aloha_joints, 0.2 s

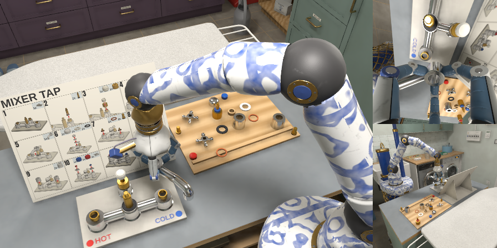R joints -47 28 -3 95 1 58 62, 398 338 140, 0 -1 -100, 95 -30 0, 31, tips 0 -24 132, 20 11 132, -20 11 132. Torso joints 532. Base. Camera -121 432 853, 64 -22 -73, -35 -94 -3
[-0.823, 0.482, -0.047, 1.653, 0.021, 1.017, 1.078, 0.22, 0.000, -0.024, 0.132, 0.020, 0.011, 0.132, -0.020, 0.011, 0.132, 0.532, 0.000, 0.000, 0.000]

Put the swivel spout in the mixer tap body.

[-0.925, 0.536, -0.070, 1.541, 0.049, 1.073, 1.349, 0.11, 0.000, -0.011, 0.125, 0.003, 0.002, 0.120, -0.004, 0.001, 0.121, 0.532, 0.000, 0.000, 0.000]
